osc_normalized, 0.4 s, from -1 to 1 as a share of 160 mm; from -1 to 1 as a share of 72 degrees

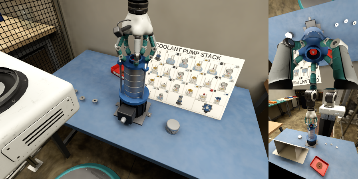R 459 -89 313, 0 0 -100, 86 51 0, 72, tips 0 -44 147, 42 -13 146, 25 34 147, -27 37 147, -41 -13 147. Base. Camera 34 -304 584, 66 33 -68, 48 -88 3

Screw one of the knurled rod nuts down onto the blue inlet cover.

[-0.054, 0.298, 0.174, 0.000, 0.000, 0.000, 0.41, 0.000, 0.080, 0.000, -0.080, 0.023, 0.001, -0.047, -0.062, 0.000, 0.051, -0.070, -0.001, 0.082, 0.025, 0.000, 0.000, 0.000, 0.000]
